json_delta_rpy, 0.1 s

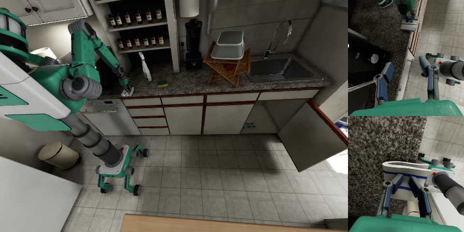R 468 -217 904, 0 0 -100, -100 3 0, 16. L 376 48 1104, 32 -49 -81, -91 -41 -10, 60. Base. Camera -465 -813 1581, 65 14 -75, 8 -99 -12

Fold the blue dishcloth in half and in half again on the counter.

{"right": {"position": {"x": -1.3, "y": -0.4, "z": 9.2}, "rotation": {"roll": -0.2, "pitch": -0.3, "yaw": 0.0}}}
